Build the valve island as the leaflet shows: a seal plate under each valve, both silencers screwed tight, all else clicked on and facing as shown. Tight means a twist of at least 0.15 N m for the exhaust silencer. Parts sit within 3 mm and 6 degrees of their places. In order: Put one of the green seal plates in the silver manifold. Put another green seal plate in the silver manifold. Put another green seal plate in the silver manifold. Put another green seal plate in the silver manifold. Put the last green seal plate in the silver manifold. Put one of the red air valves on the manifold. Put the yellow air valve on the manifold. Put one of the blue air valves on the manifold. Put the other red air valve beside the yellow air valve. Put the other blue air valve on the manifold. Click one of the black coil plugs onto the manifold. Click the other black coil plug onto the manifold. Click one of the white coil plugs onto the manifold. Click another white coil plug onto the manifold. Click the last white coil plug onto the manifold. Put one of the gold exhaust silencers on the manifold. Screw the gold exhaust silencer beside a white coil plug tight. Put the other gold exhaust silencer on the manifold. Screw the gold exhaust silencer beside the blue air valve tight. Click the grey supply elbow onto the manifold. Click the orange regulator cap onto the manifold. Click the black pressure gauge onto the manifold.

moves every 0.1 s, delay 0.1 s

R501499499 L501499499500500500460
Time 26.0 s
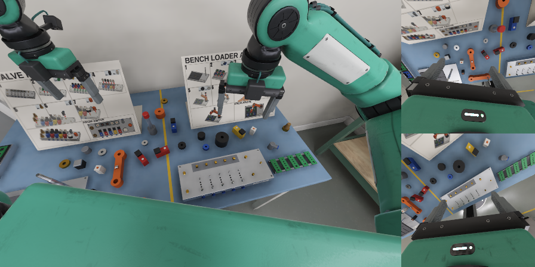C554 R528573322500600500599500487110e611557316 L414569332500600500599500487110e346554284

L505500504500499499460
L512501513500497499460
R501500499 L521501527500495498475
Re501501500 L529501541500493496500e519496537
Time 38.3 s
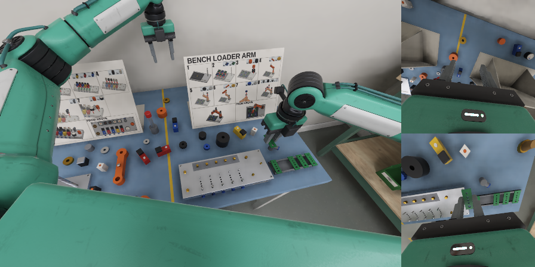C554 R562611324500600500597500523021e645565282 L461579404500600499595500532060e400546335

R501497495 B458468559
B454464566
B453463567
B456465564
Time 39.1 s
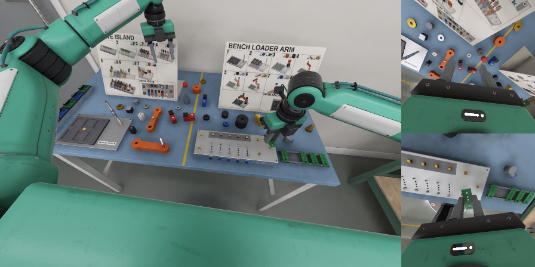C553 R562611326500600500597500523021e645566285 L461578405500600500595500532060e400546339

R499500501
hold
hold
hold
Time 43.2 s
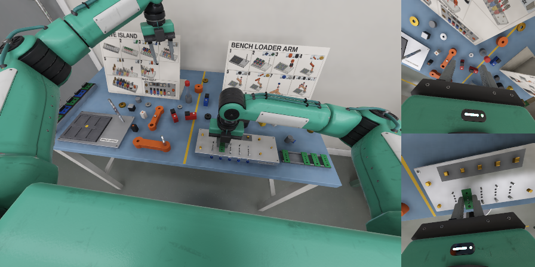C554 R521625328500600500599500487021e612578312 L461578404500600500595500532060e400546337

R501503499
R500503499
R500504499
R500504499
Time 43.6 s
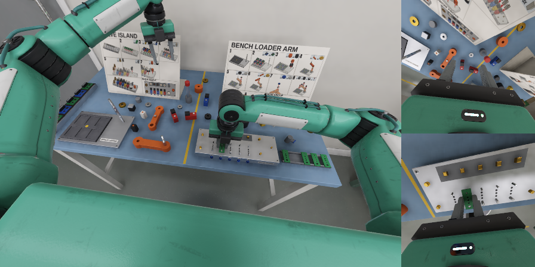C554 R521626328500600500599500487021e612578312 L461578404500600500595500532060e400546337

R500505499
R500505499
R500504499
R501503499
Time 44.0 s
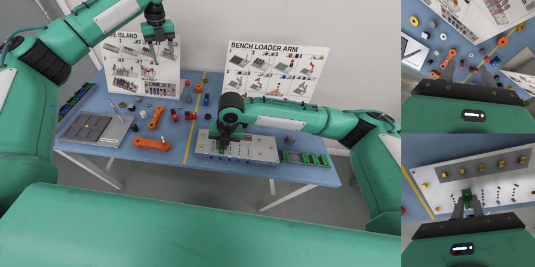C554 R521629328500600500599500487021e612580312 L461578404500600500595500532060e400546337

hold
hold
R501502499500499500500
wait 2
R500499499
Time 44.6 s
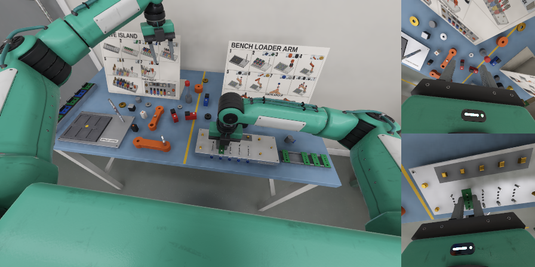C554 R521629328500600500599500487021e612580312 L461578404500600500595500532060e400546338

hold
hold
hold
R501500499500500500515
R501502499500500500506
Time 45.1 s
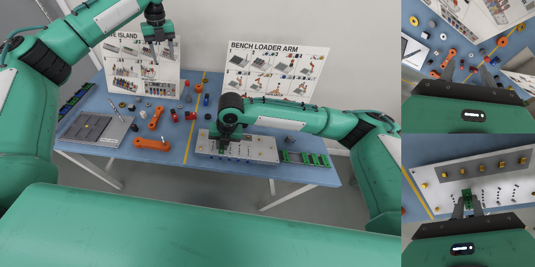C554 R521629328500600500599500487021e612580312 L461578404500600500595500532060e400546337

hold
R500503499
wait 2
R500502499
hold
R500497499
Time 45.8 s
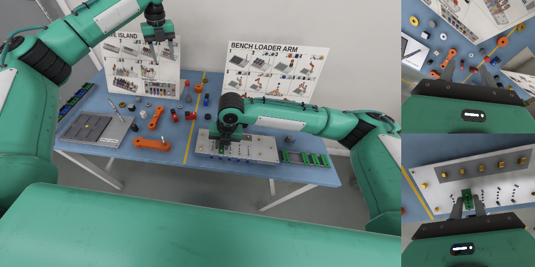C554 R521629328500600500599500487027e612580312 L461578404500600500595500532060e400546338

R500488499
R503478498500500500505
R510475497
R521479496
